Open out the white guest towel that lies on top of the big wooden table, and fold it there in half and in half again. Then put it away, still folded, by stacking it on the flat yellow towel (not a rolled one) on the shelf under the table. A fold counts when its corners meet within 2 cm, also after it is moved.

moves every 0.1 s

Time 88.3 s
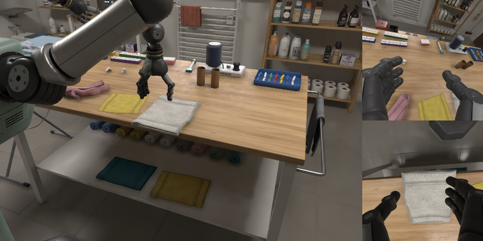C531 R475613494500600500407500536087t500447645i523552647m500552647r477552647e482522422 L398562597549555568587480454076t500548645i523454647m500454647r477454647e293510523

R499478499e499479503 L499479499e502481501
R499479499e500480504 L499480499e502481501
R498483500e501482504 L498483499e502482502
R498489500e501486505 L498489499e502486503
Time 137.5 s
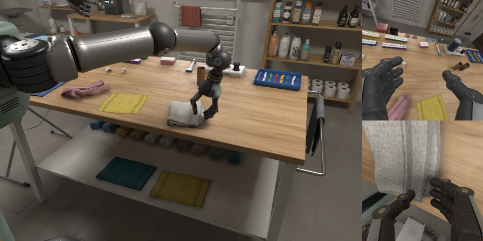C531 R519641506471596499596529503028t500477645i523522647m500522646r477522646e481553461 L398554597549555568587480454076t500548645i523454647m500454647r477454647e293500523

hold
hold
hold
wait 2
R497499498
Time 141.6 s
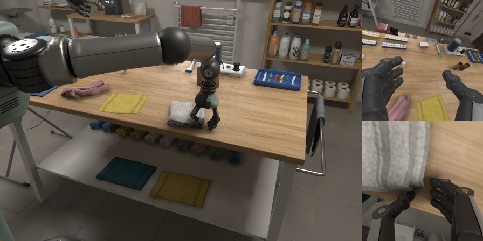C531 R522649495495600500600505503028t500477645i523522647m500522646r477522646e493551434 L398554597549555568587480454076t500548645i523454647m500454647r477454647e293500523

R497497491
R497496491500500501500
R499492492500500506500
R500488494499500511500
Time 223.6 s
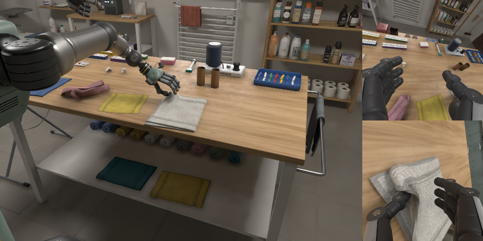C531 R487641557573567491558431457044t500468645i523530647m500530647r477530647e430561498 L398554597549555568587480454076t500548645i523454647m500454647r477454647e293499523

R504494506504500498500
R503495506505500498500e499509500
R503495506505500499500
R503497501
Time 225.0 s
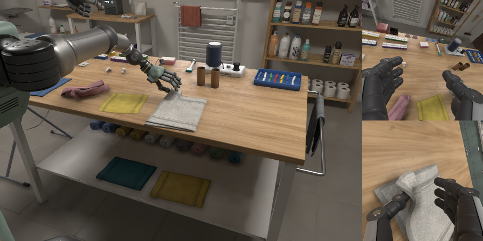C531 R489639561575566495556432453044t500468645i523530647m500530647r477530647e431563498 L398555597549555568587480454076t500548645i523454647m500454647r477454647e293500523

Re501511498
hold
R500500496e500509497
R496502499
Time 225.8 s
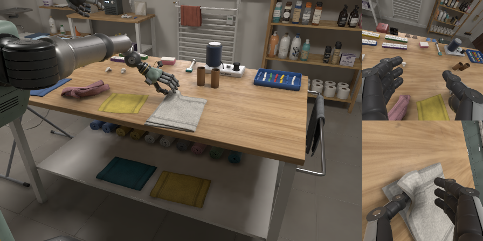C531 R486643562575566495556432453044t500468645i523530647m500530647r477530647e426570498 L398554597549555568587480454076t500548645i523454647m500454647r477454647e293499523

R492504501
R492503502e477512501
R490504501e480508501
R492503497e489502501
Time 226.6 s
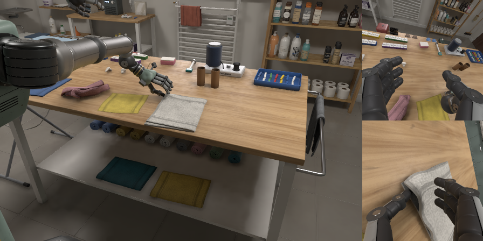C531 R478645566575566495556432453044t500468645i523530647m500530647r477530647e418573499 L398554597549555568587480454076t500548645i523454647m500454647r477454647e293499523

R491496502501500501500e500497501
R492492502502498505500e516494499
R495489498503497508500e539493494
R498491495503498507500e535494494
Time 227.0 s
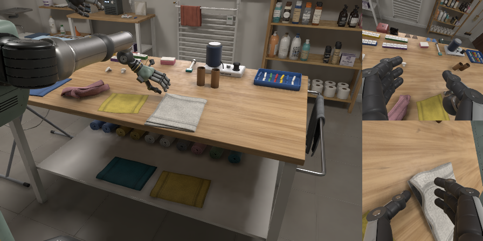C531 R475642567570571499562438453044t500468645i523530647m500530647r477530647e427570498 L397554597549555568587480454076t500548645i523454647m500454647r477454647e293499523

R501495495e512497497
R500498496500500501500e499500500
hold
hold
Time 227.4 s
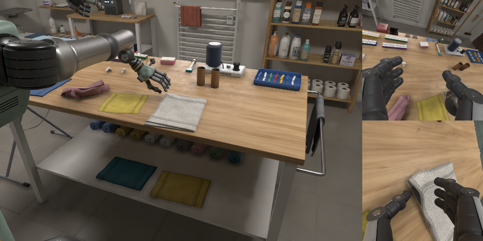C531 R475642567569572500564439453044t500468645i523530647m500530647r477530647e431570497 L398554597549555568587480454076t500548645i523454647m500454647r477454647e293499523

R501502496500500498500
R505507493500501497500
R507508492500501497500
R508505492501501497500
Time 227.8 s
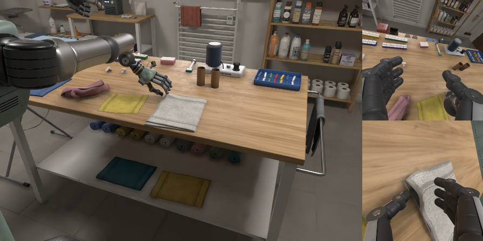C531 R477645565572570499561437452044t500468645i523530647m500530647r477530647e431572496 L398554597549555568587480454076t500548645i523454647m500454647r477454647e293499523

R509503492501500498500
R511501493
R511499493
R510499494501499500500
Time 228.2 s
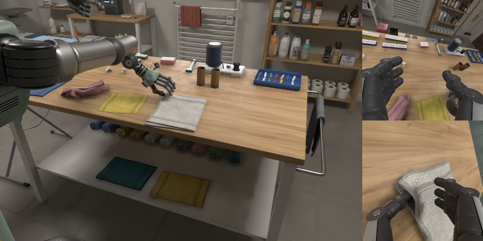C531 R482645563573569500560436452044t500468645i523530647m500530647r477530647e437573495 L398554597549555568587480454076t500548645i523454647m500454647r477454647e293499523

R509499497
R508499500501498500500
R506498504502498499500
R504498507503497499500
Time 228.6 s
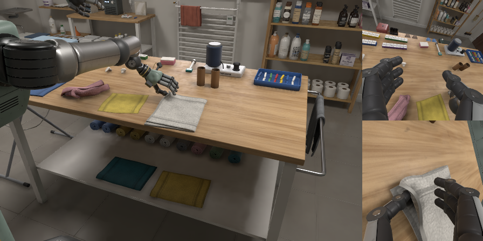C531 R485645565573568503561437452044t500468645i523530647m500530647r477530647e441573493 L398554597549555568587480454076t500548645i523454647m500454647r477454647e293499523

R502498509503497499500
R502499509502497499500
R501499509502498500500
R501499509502498500500
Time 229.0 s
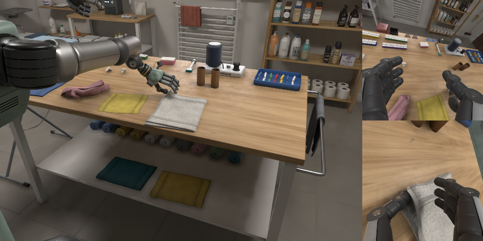C531 R487645570573567508562438452044t500468645i523530647m500530647r477530647e440573493 L398554597549555568587480454076t500548645i523454647m500454647r477454647e293499523

R501499509
R501499509501498499500
R501499509502498499500
R501499508502498500500
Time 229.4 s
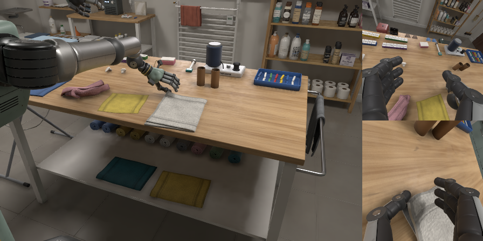C531 R487645575574567511563438452044t500468645i523530647m500530647r477530647e436573495 L398554597549555568587480454076t500548645i523454647m500454647r477454647e293499523

R501495507
R500490506501499499500
R498485503501499499500
R498484500
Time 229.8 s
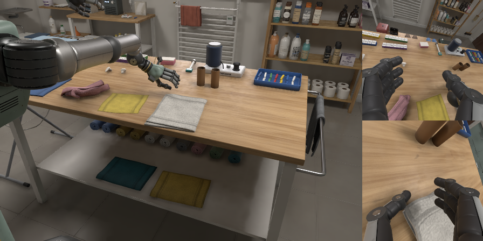C531 R487641578574566513563439453044t500468645i523530647m500530647r477530647e433571496 L398554597549555568587480454076t500548645i523454647m500454647r477454647e293499523

R499488498
hold
hold
hold
R500498491503505508500
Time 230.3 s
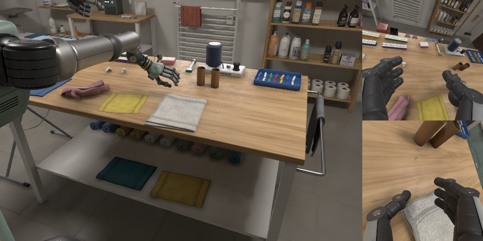C531 R487639578574566513563439453044t500468645i523530647m500530647r477530647e434570496 L398554597549555568587480454076t500548645i523454647m500454647r477454647e293499523

R501498484507511517500
R504497476511516525500
R505497469514521532500
R507497466515523535500
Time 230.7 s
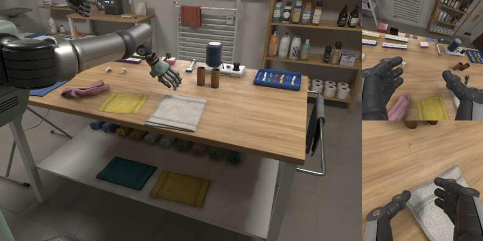C531 R488639570549586510565471430044t500468645i523530647m500530647r477530647e451566489 L398554597549555568587480454076t500548645i523454647m500454647r477454647e293499523

R506498466515524535500
R505497468514528532500e543503465
R503498471511532526500e533498470
R501498474505537518500e520489480
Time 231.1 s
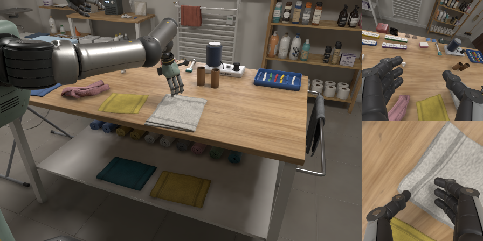C531 R490638557512598518534513407044t500468645i523530647m500530647r477530647e472567472 L398554597549555568587480454076t500548645i523454647m500454647r477454647e293499523

R500499476500542511500e509484492
R500498478498545508500e504482498
R501499478497546508500e501485499
R502499478497545508500e501486500
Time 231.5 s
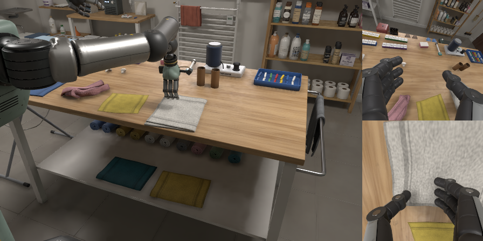C531 R490638547507599510467512406044t500468645i523530647m500530647r477530647e476560468 L398554597549555568587480454076t500548645i523454647m500454647r477454647e293499523

R502499477498545507500e504488495
R502498478498545506500e505492493 Le502501502
R500499480499545505500e505492493 Le502504500
R501500481499545503500e506490491
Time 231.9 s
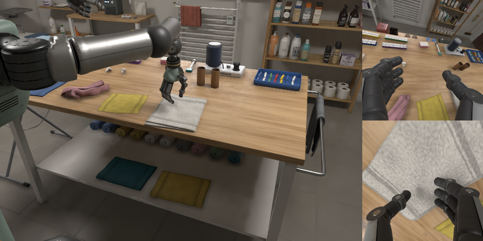C531 R491639538502600504414504448044t500468645i523530647m500530647r477530647e480555464 L398555597548555568587480454076t500548645i523454647m500454647r477454647e293499523

R501498482499546502500e506486491
R500499481499546502500e503485493
R500499482499546502500e503484493
R501500482499545501500e503487493
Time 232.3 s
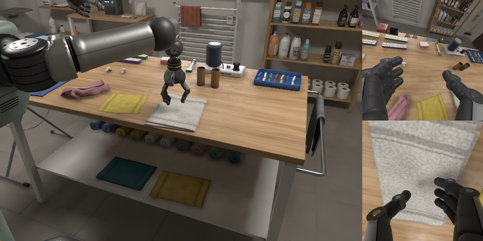C531 R492638530501600502401501516044t500468645i523530647m500530647r477530647e483548458 L398554597549555568587480454076t500548645i523454647m500454647r477454647e293499523

R501500482499545501500e503487492
R500501485500546501500e503493493
R499501489500546501500e503499494
R500502490501545501500e504502493
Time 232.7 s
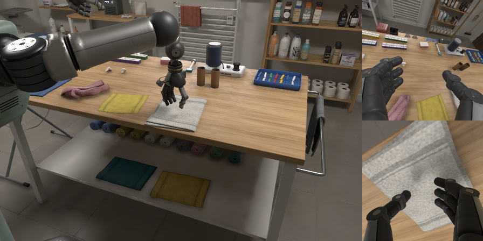C531 R493639524500600500434500575044t500468645i523530647m500530647r477530647e485545453 L398554597549555568587480454076t500548645i523454647m500454647r477454647e293499523

R500503492501545500500
R499503492501546500500e503504495
R499504492501545500500e502504497
R499504494501538500500e502506497
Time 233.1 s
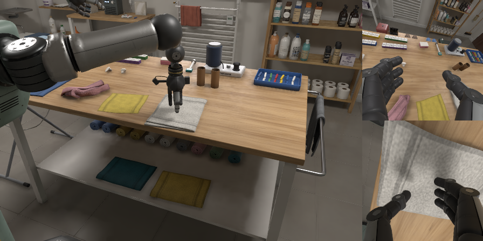C531 R493641521501600502496498600044t500468645i523530647m500530647r477530647e487546449 L398554597549555568587480454076t500548645i523454647m500454647r477454647e293499523

R499507494500531501500e502509498
R499511497500518500500e500507502
R499514498e499507504
R498509499
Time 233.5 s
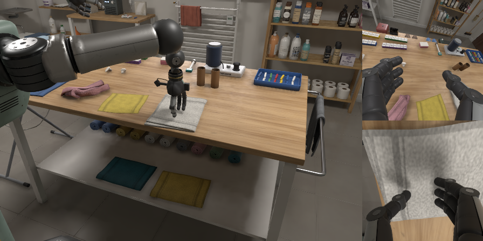C531 R493646520501600502526498596044t500468645i523530647m500530647r477530647e488549449 L398554597549555568587480454076t500548645i523454647m500454647r477454647e293499523

hold
hold
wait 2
R499499499
R499499500
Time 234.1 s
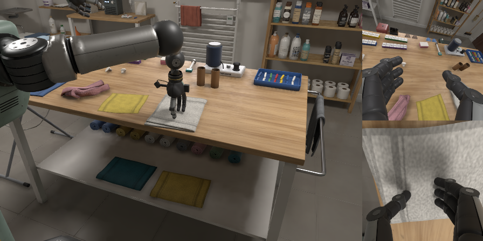C531 R493647519501600502526498597044t500468645i523530647m500530647r477530647e488550449 L398554597549555568587480454076t500548645i523454647m500454647r477454647e293499523

R498499501
hold
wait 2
R499500500
R499502500
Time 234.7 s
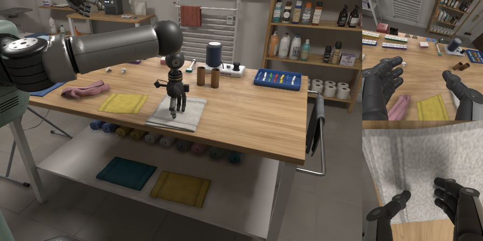C531 R493647520501600502526498597044t500468645i523530647m500530647r477530647e488550449 L398554597549555568587480454076t500548645i523454647m500454647r477454647e293499523

R498503499
R498503499
R499503499
R499503499
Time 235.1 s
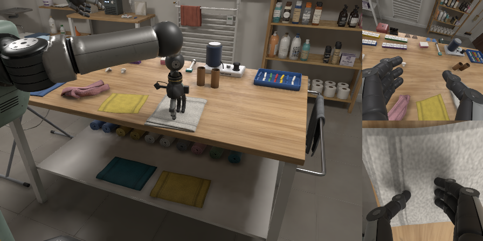C531 R493649520501600502526498597044t500468645i523530647m500530647r477530647e488551450 L398554597549555568587480454076t500548645i523454647m500454647r477454647e293499523

R499504499
R499498499
R499498499m500501500
hold
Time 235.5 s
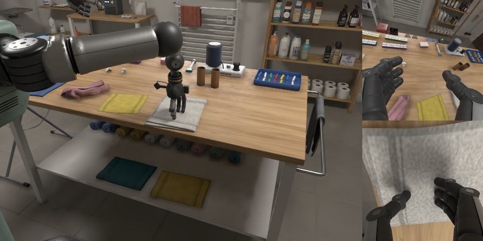C531 R493649520501600502526498597044t500468645i523530647m500530647r477530647e488551450 L398554597549555568587480454076t500548645i523454647m500454647r477454647e293499523

hold
hold
hold
R499500497500501500500i500501500
R499500492500503500500
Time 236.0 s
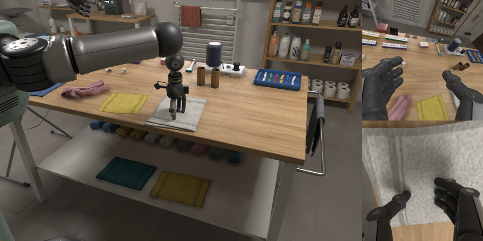C531 R493649520501600502526498596045t500468645i523530647m500530647r477531647e488551449 L398554597549555568587480454076t500548645i523454647m500454647r477454647e293499523

R499501487500506500500
R499501484500507500500t500499501
R499501483500506500500
R500502483500506500500
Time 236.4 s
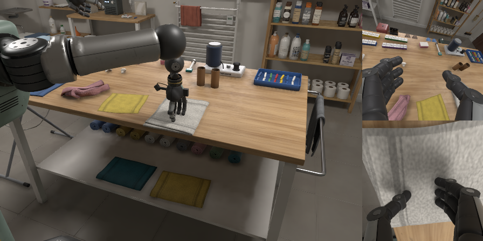C531 R493649514501600502535498594045t500469645i523531647m500531647r477531647e490551443 L398554597549555568587480454076t500548645i523454647m500454647r477454647e293499523

R500502485500505500500r500499500
R499502486499501500500t500498500m500499499
R499502488t500497500i500499500
hold
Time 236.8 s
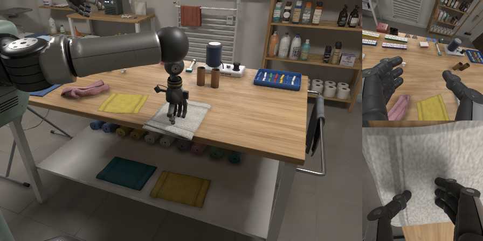C531 R493649510501600502537498593044t500469645i523531647m500531646r477531647e492552439 L398554597549555568587480454076t500548645i523454647m500454647r477454647e293499523

Rm500499500r500498500
Rt500497501
hold
Rt500497501
R500502497500500500500
Ri500499500m500499501r500498500
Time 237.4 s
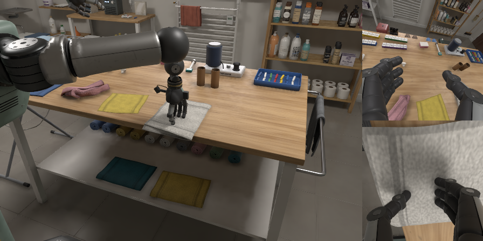C531 R493649509501600503537497593045t500468645i523531647m500531646r477531647e492552438 L398554597549555568587480454076t500548645i523454647m500454647r477454647e293499523

Rt500497500
R499500496t500494500i500501500m500502501r500501500
R498492495t500490500i500505500m500506500r500505500
R493486492502500499500t500490500i500506500m500507500r500506500
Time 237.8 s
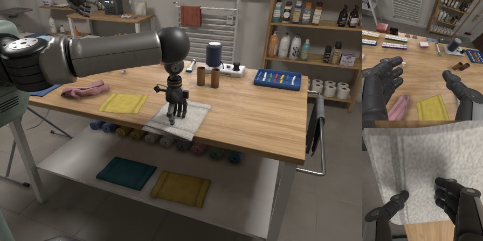C531 R492647508501600503537497593053t500463645i523533647m500533647r477533647e492551437 L398554597549555568587480454076t500548645i523454647m500454647r477454647e293499523

R480487487510500496500t500493500m500505500
R469491481516499494500t500500499i500502500m500502500r500502500
R464493476519499492500t500503500
R466497477521499492500
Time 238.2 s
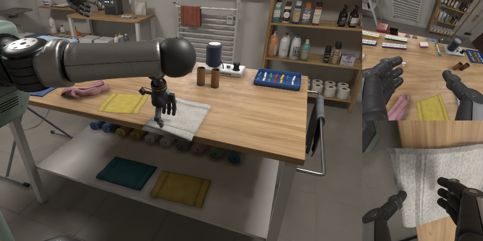C531 R480643500511596527535471589058t500461645i523536647m500536647r477536647e495553417 L398554596549555568587480454076t500548645i523454647m500454647r477454647e293499523

R474505478523499492500
R482510480522499493500
R489510484519500494500m500499500
R492510486516500494500
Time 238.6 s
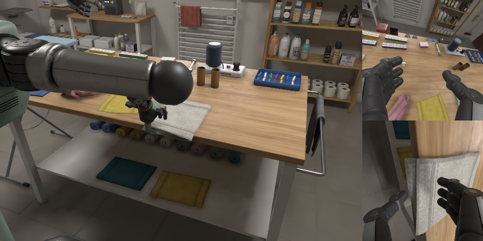C531 R474647493521581554530442576056t500462645i523536647m500536647r477536647e493559392 L398554597549555568587480454076t500548645i523454647m500454647r477454647e293499523

R494510488514500495500
R496511492513500495500
R498513497513499495500
R501514499512499495500
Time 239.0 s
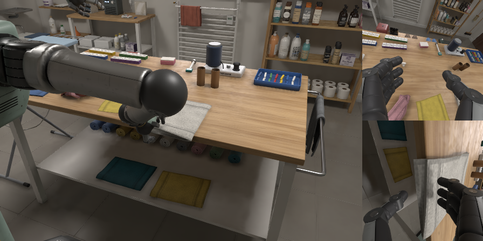C531 R473652490526568568525427563056t500462645i523536647m500536647r477536647e490561383 L398554597549555568587480454076t500548645i523454647m500454647r477454647e293499523

R504511503509500496500
R504507508506500497500
R504503512
R504500512
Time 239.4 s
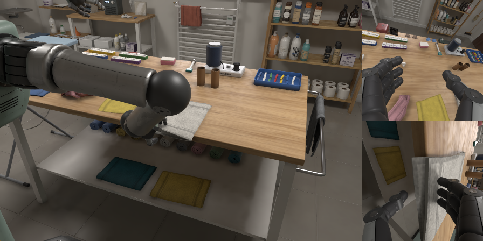C531 R475655494528562573523422558056t500462645i523536647m500536647r477536647e492564389 L398554597549555568587480454076t500548645i523454647m500454647r477454647e293499523

R503499512
R502499509
R501499505
hold
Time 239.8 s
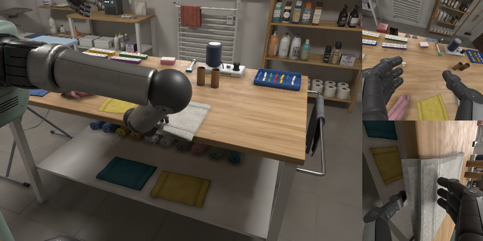C531 R476655498528562573523422558056t500462645i523536647m500536647r477536647e492564392 L398554597549555568587480454076t500548645i523454647m500454647r477454647e293499523

hold
R499498500
R499497502t500504500i500496500m500496500r500496500
R499495504t500507500i500493500m500492500r500493500
R499492503499500500500t500510500i500490500m500489500r500490500
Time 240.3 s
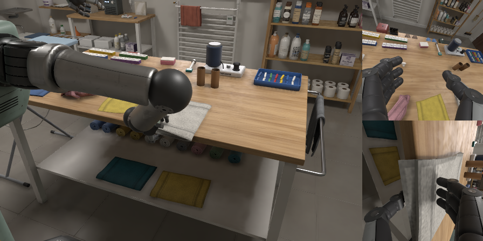C531 R476654499528562573523422558050t500465645i523533647m500533647r477533647e493564392 L398554597549555568587480454076t500548645i523454647m500454647r477454647e293499523

R499489501498500501500t500512500i500488500m500488500r500488500
R498489500497500501500t500508500i500490500m500494500r500493500
R498489500496500502500t500498500i500495500m500494500r500495500
R499490501493500503500t500503499i500499499m500498499r500499499
